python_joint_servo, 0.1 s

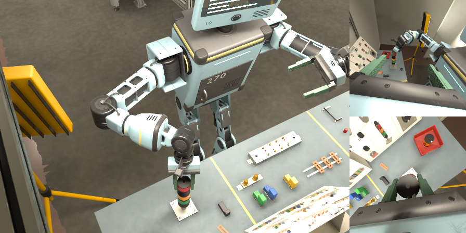R joints 115 73 -99 118 -107 84 72, 456 -401 233, 35 -17 -92, -43 -90 0, 49. L joints 101 20 -37 77 -55 86 -33, 442 25 572, -25 -91 -34, -96 27 -1, 110. Torso joints 500. Base. Camera 918 -649 1376, -54 25 -80, 45 89 -2
right.servo_j([2.003, 1.269, -1.726, 2.058, -1.865, 1.462, 1.250])
right.gripper.move(0.049)
left.servo_j([1.767, 0.347, -0.653, 1.351, -0.967, 1.498, -0.572])
left.gripper.move(0.110)
torso.move(0.500)
base.move(0.000, 0.000, 0.000)

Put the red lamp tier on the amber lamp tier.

right.servo_j([1.980, 1.271, -1.734, 2.061, -1.886, 1.441, 1.259])
right.gripper.move(0.039)
